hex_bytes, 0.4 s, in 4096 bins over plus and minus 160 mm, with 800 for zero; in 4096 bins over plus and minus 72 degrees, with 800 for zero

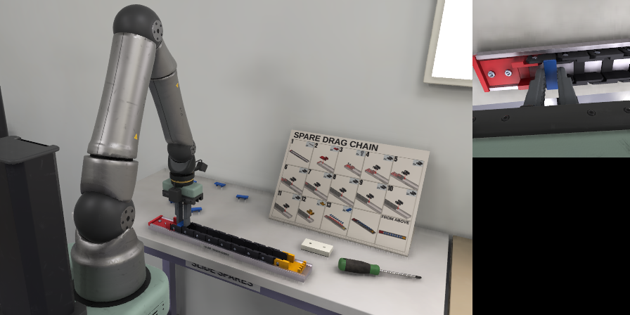R -142 557 1042, 0 100 0, 86 0 -50, 15. Base. Camera 603, 1 32 95, 100 -2 0

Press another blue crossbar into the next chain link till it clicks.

8018017FE800800800C30800800800
